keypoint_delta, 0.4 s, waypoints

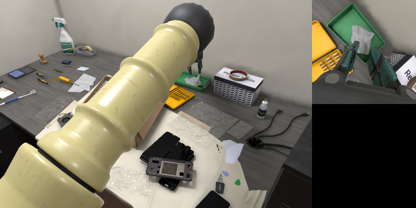R 175 540 1016, 13 92 36, 99 -11 -8, 34. Camera 667, -3 60 80, 100 5 0

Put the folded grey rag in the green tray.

R476459482497500501495509481
